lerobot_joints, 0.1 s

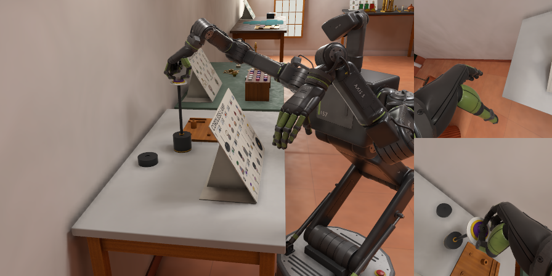R joints 132 64 -102 88 74 -97 55, 495 -456 301, 1 0 -100, 77 -64 1, 8, tips 16 30 106, 18 63 107, 6 44 64, -10 40 58, -21 40 52. L joints 87 30 -36 88 51 -114 33, 549 216 296, 0 0 -100, -100 0 0, 96, tips 15 12 123, 21 -106 124, 4 -106 125, -13 -107 122, -28 -104 102. Torso joints 283. Base. Camera 1267 873 708, -52 -76 -40, -82 57 -3
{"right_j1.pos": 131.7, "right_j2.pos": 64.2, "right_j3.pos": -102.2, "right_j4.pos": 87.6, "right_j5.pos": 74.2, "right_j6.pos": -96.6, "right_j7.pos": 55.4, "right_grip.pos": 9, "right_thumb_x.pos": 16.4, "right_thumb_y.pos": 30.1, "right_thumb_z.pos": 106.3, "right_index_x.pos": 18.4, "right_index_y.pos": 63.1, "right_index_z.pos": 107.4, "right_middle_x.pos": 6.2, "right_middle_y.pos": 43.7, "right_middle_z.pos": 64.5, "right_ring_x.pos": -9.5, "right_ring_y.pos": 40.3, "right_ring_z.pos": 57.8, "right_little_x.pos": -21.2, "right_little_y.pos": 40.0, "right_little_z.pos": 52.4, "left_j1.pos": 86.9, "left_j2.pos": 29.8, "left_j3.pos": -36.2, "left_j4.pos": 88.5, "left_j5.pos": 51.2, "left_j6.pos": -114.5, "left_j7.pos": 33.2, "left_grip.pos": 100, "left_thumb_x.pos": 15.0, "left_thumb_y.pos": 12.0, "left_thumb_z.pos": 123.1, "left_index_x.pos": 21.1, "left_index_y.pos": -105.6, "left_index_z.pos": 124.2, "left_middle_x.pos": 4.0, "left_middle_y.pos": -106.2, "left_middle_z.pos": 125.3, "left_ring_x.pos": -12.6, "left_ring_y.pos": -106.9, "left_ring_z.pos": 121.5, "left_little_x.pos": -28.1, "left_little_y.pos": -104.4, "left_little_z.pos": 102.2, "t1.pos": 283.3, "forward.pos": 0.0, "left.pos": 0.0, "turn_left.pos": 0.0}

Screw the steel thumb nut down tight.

{"right_j1.pos": 131.2, "right_j2.pos": 60.5, "right_j3.pos": -104.1, "right_j4.pos": 86.2, "right_j5.pos": 71.4, "right_j6.pos": -102.5, "right_j7.pos": 67.7, "right_grip.pos": 0, "right_thumb_x.pos": 18.6, "right_thumb_y.pos": 36.1, "right_thumb_z.pos": 103.8, "right_index_x.pos": 19.6, "right_index_y.pos": 55.5, "right_index_z.pos": 104.4, "right_middle_x.pos": 6.2, "right_middle_y.pos": 44.2, "right_middle_z.pos": 63.4, "right_ring_x.pos": -9.6, "right_ring_y.pos": 40.9, "right_ring_z.pos": 57.4, "right_little_x.pos": -21.0, "right_little_y.pos": 40.5, "right_little_z.pos": 51.5, "left_j1.pos": 87.1, "left_j2.pos": 29.7, "left_j3.pos": -36.2, "left_j4.pos": 88.2, "left_j5.pos": 51.2, "left_j6.pos": -114.5, "left_j7.pos": 33.2, "left_grip.pos": 100, "left_thumb_x.pos": 15.0, "left_thumb_y.pos": 12.0, "left_thumb_z.pos": 123.1, "left_index_x.pos": 21.1, "left_index_y.pos": -105.6, "left_index_z.pos": 124.2, "left_middle_x.pos": 3.9, "left_middle_y.pos": -106.2, "left_middle_z.pos": 125.3, "left_ring_x.pos": -12.6, "left_ring_y.pos": -106.9, "left_ring_z.pos": 121.5, "left_little_x.pos": -28.1, "left_little_y.pos": -104.4, "left_little_z.pos": 102.2, "t1.pos": 282.4, "forward.pos": -0.1, "left.pos": -0.1, "turn_left.pos": 0.0}
